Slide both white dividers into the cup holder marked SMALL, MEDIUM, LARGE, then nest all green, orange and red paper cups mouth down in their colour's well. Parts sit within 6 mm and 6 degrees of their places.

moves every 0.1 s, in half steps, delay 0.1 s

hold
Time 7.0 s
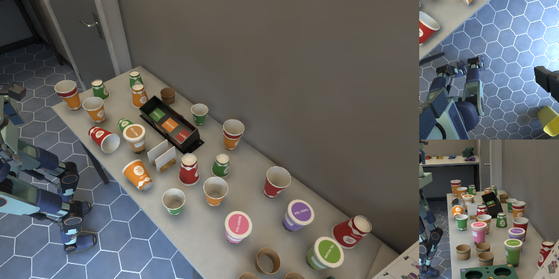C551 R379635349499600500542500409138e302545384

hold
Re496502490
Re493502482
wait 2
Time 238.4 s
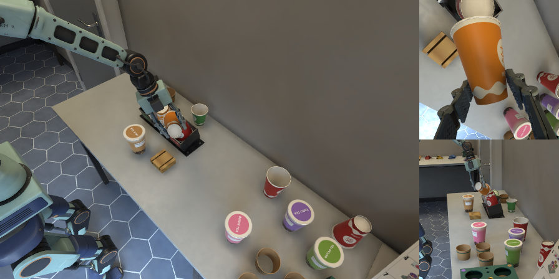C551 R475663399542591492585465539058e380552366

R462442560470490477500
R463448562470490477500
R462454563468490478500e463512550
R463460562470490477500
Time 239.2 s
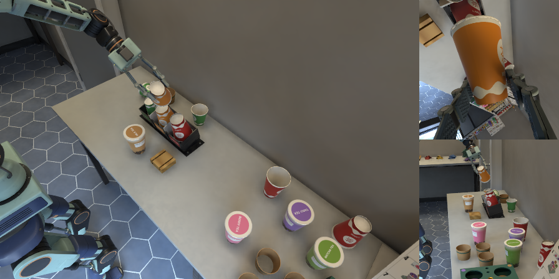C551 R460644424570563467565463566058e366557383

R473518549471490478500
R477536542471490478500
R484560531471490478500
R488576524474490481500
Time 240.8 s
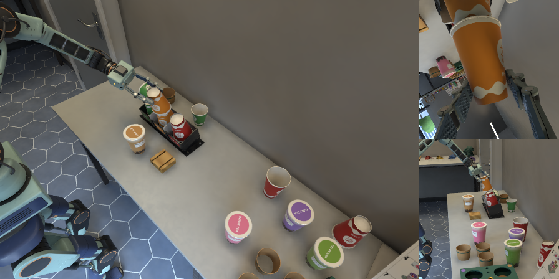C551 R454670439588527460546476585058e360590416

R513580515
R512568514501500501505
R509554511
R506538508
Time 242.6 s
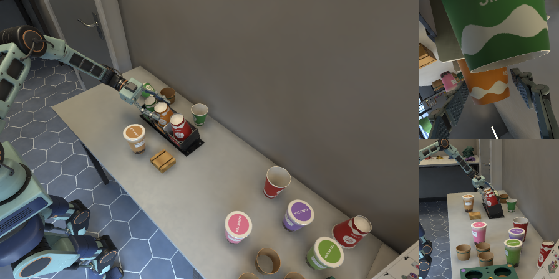C551 R457690443587528460547476585076e364605422

R472442501506502503500
R469426501510506507500
R479430502517510514500
R496446502526512519504
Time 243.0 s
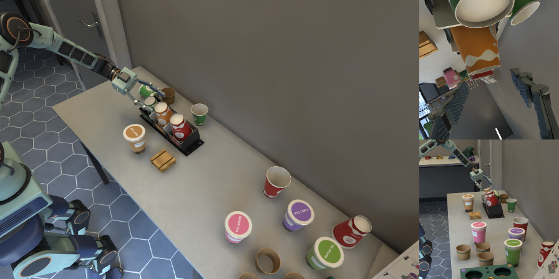C551 R451677444585533460549473583076e361594418

R516460504530514521500
R524470504530514521500
R530478506530514521500
R534484505530514521503
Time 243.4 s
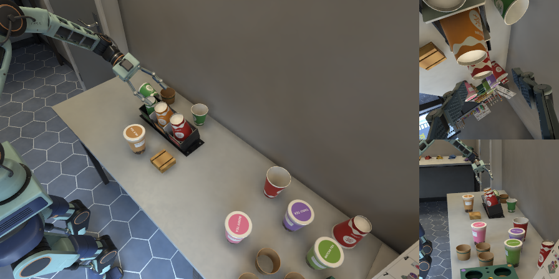C551 R455668445573557462564464568080e369579407

R537492508529514522500
R541494509530514521504
R544500509530514521500
R545502507530512521504
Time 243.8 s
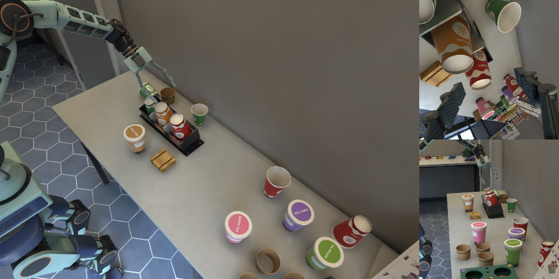C551 R463667446561573469575461554087e377576402

R547508509530512521500
R547512509530512521504
R548516510532514522500
R548518510530514521503
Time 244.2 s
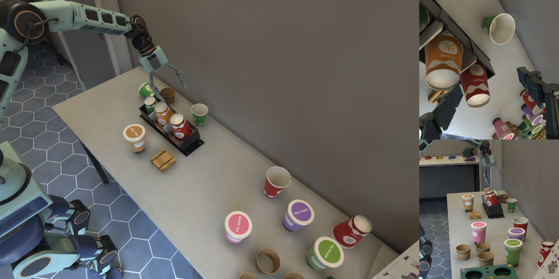C551 R474670448543589483587464534096e393576395

R551520510530512521500
R550524512532512519503
R550528512532514519500
R547532512532514522500
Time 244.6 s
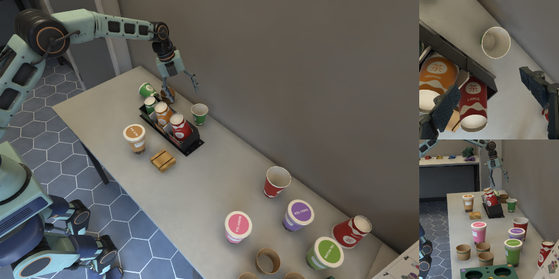C551 R485675450528596501594472517102e406582390

R546538513532512522500
R543540513532512519500
R539546515532514519500
R536550518530514521504
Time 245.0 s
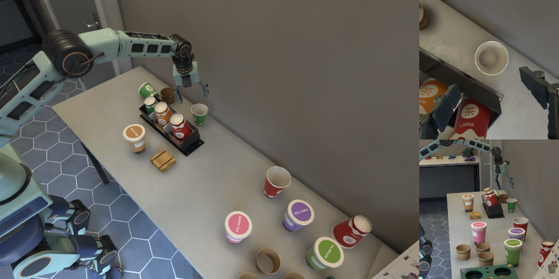C551 R493682453516597519598483504102e417589385

R530558518530512521500
R522562518529512519500
R512554517522508512497
R503542514513506507500
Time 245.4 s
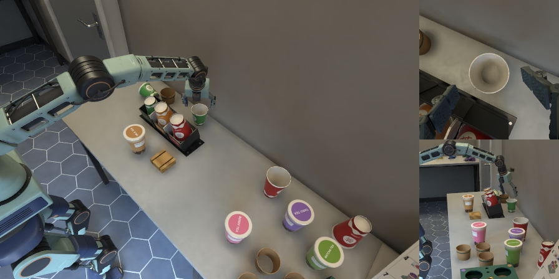C551 R499696457504592539600499492105e430605379

R500522508506502503500
R500506503503500500500
hold
hold
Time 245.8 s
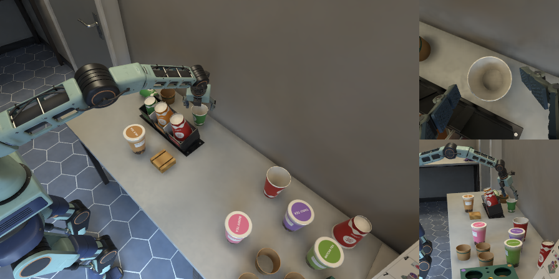C551 R499699458504591542600500491104e431607378

hold
hold
R500512506
R500522511
R500530514
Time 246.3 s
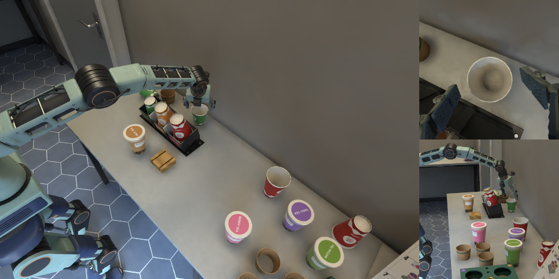C551 R499700459503591542600500491104e431608378

R502530513
R502524510
R502514507500500500468
R502508504
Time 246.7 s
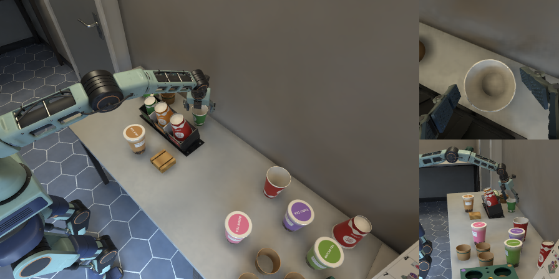C551 R500706462503591542600501491104e431614381

R500506503
hold
hold
hold
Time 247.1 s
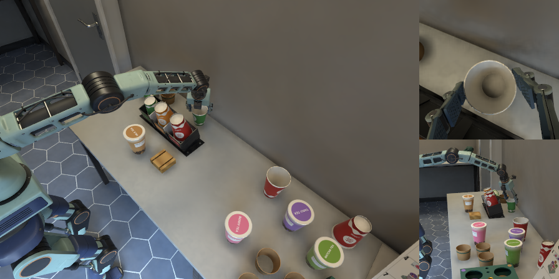C551 R500707462503591542600501491079e431616382

hold
hold
hold
R500490500
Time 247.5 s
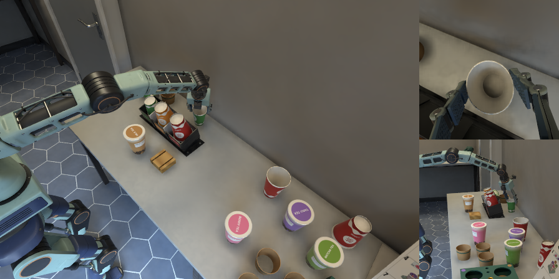C551 R500707462503591542600501491072e431616382

R500474500
R497444500499494499500
R490418499496486499500
R479402499494482497500
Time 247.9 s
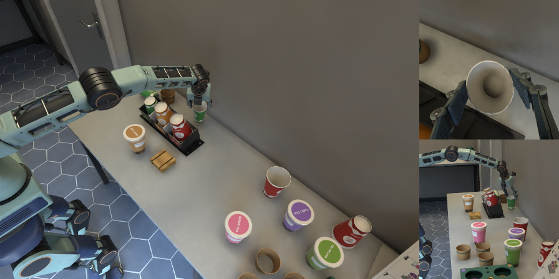C551 R499696462502591541600500496072e430610381

R469400498494478497500
R456404497494476497500
R445410497493474499500
R431416497493470499500
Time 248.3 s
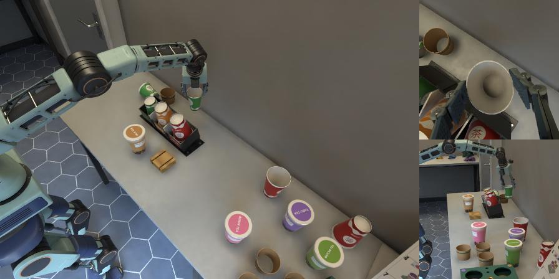C551 R490675461498593537599497513072e425596380

R419426495493468499500
R412440494493468499500
R406450494493466499500
R399464492494466500500
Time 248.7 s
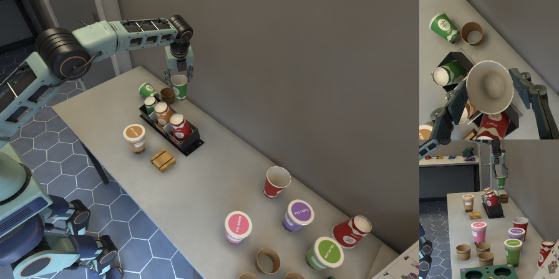C551 R471660460491595531593496537072e417581377

R394474493494464500500
R392486491496464502500
R392496494496464502500
R391510493496464502500
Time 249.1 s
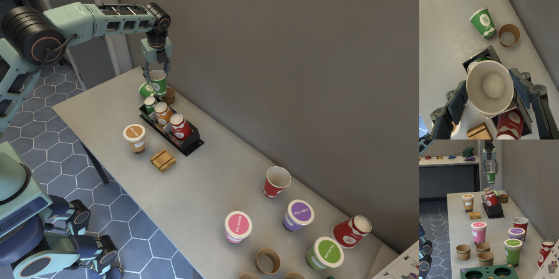C551 R448657459484596525580497560072e408570373

R394520493497464503500
R399534492499466504500
R404544494499466504500
R406556494499466504500
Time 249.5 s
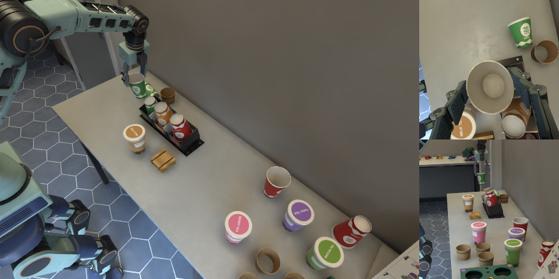C551 R425664457477596518561499579072e403566372

R416566495499468504500
R428576495500470506500
R438586496500472506500
R452592495502474504500
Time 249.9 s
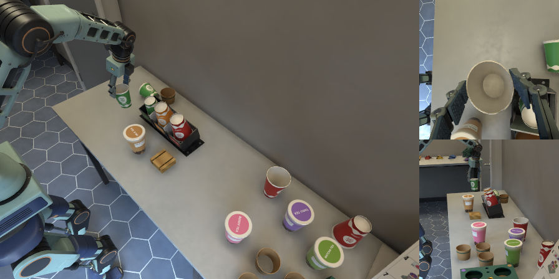C551 R410678457471595513543501590072e404568374

R462596497502476504500
R476592496503482503500
R487578499501486501500
R493562499501490501500
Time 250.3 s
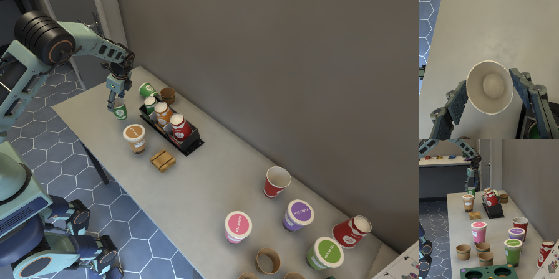C551 R403698456467594509528501596072e410577381

R496544502501496499500
R493526502497498489500
R483512503494500478500
R475504506494500469500
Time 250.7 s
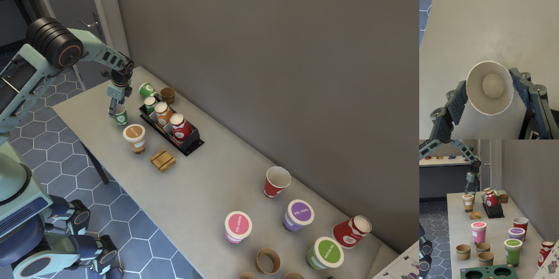C551 R401706456471595506524501597072e411583386

R472502506492500465500
R472502506491500463500
R470502508491500463500
R470504508491500463500
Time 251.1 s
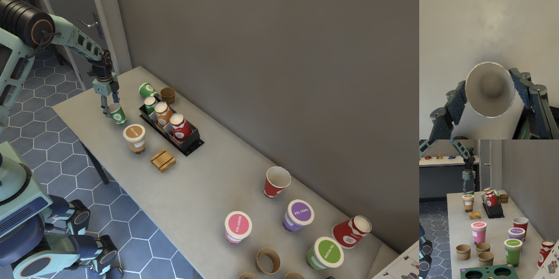C551 R395707458496600500524501597072e393576394

R508500497502500510500
hold
hold
hold
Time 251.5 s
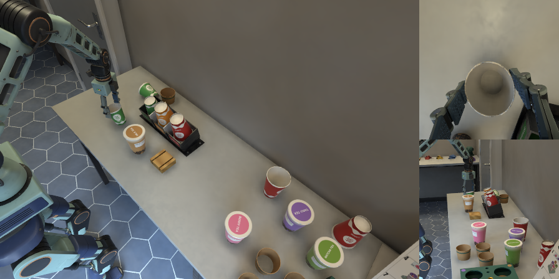C551 R397707457495600500524501597072e391575395

hold
hold
R496500502498500490500
R483500503497500480500
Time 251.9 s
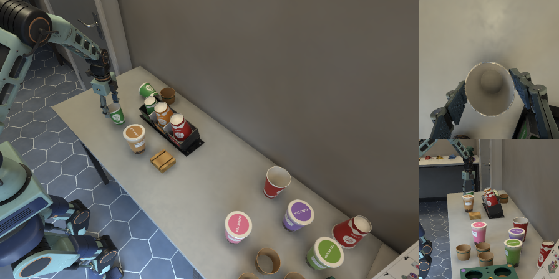C551 R396707458498600499524501597072e389575396

R473502505494500472500
R473506505491500466500
R472508506492500462500
R472508506492500462500
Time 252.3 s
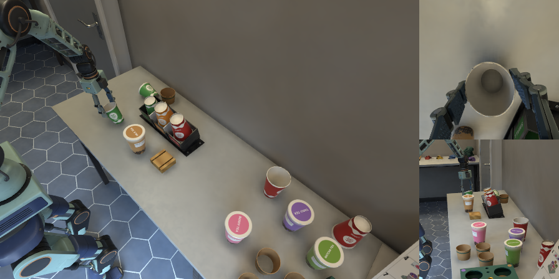C551 R390708459522597494524501597072e371575404

R473510505491500461500
R475512506491500461500
R473514505492500462500
R475516506492500462500
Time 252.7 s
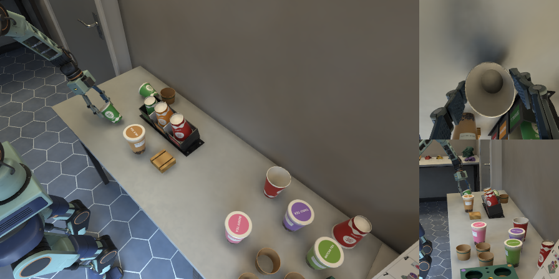C551 R384711460548587488524500597072e351583411

R478518506491500461500
R479520505491500463500
R480522503491498463500
R480522503491498463500
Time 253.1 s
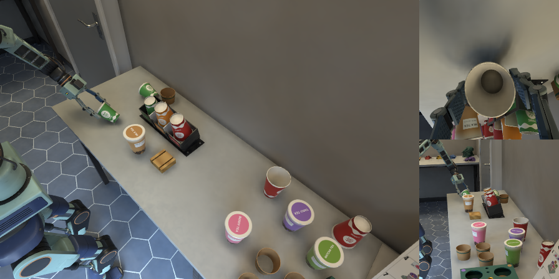C551 R380714461568571482524501597072e339595416

R485522505492500465500
R486522503494500466500
R492518500494500475500
R494512500495498485500
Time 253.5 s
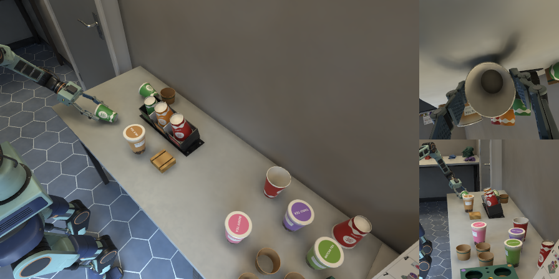C551 R377719462584550478525501597072e326614420

R499504501
R499502501501500499500
hold
hold
